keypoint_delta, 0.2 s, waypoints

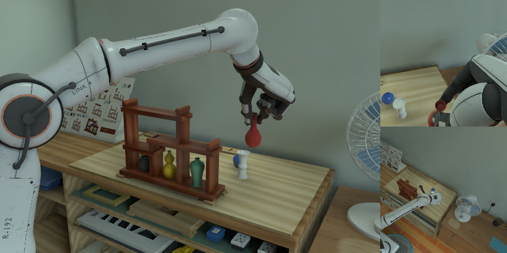R 174 226 867, -13 90 41, 95 0 31, 1, tips 21 50 176, 23 80 178, 9 64 89, -14 60 79, -31 59 73. Base. Camera 475, 0 28 96, 100 0 0

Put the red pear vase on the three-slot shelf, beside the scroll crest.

R486474503500501499491501498t501511497i502489497m500499500r500500500l501499500 B500500500
